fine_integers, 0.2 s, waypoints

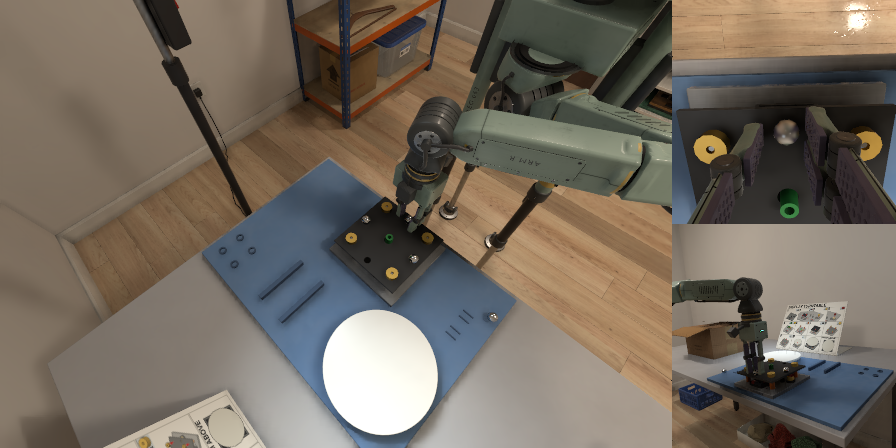R 535 -31 87, 0 0 -100, 5 100 0, 31. Base. Camera 894 138 666, -34 -40 -85, -71 70 -4
53451,-3148,8697,773,31391,-19,3120,0,0,0

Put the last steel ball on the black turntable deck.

53583,-1807,10908,566,31397,-21,3123,2,1,0
